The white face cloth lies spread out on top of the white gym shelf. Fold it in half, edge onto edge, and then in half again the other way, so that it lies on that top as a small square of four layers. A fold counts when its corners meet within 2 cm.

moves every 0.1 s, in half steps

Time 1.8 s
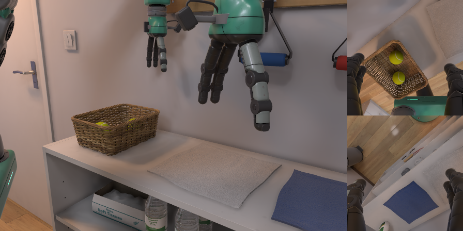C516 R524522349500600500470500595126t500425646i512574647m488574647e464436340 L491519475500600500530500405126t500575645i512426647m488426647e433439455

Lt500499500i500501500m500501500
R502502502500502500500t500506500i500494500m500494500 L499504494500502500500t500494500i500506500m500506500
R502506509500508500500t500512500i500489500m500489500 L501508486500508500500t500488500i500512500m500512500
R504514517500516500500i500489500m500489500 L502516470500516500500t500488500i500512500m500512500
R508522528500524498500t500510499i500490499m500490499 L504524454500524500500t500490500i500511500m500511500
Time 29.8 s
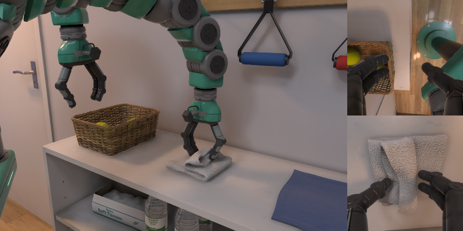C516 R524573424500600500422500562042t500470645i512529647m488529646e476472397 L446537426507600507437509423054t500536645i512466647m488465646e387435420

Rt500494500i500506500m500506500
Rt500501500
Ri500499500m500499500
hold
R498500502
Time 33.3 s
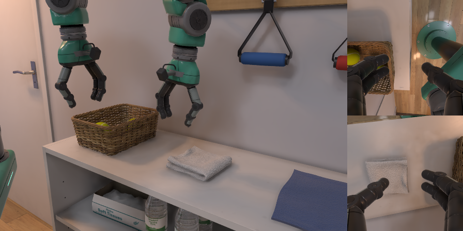C516 R506547420490599509423487562053t500465645i512535647m488535647e462453387 L446537426507600507437509423054t500536645i512466647m488465646e387435420

R515462477498500500500
R509480486
hold
hold
R500500500
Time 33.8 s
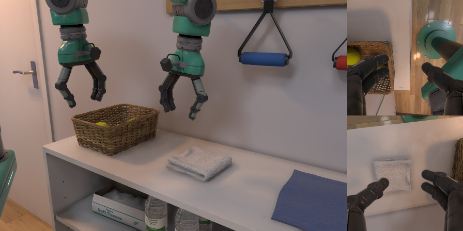C516 R509541417490599508423488562053t500465645i512535647m488535647e463451384 L446537426507600507437509423054t500536645i512466647m488465646e387435420

hold
hold
hold
hold
hold
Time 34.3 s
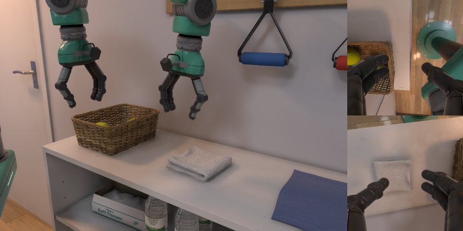C516 R509541417490599508423488562053t500465645i512535647m488535647e463451384 L446537426507600507437509423054t500536645i512466647m488465646e387435420

hold
hold
hold
hold
hold
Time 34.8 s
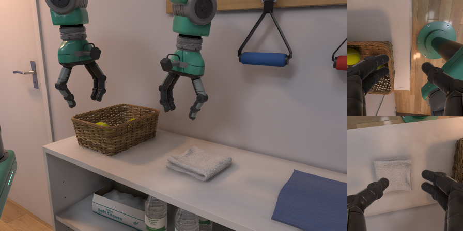C516 R509541417490599508423488562053t500465645i512535647m488535647e463451384 L446537426507600507437509423054t500536645i512466647m488465646e387435420

hold
hold
hold
hold
hold
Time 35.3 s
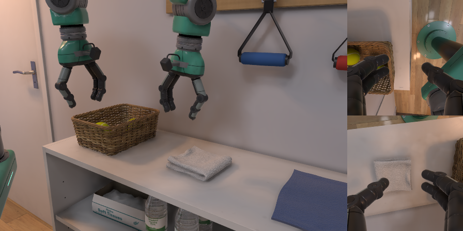C516 R509541417490599508423488562053t500465645i512535647m488535647e463451384 L446537426507600507437509423054t500536645i512466647m488465646e387435420

done
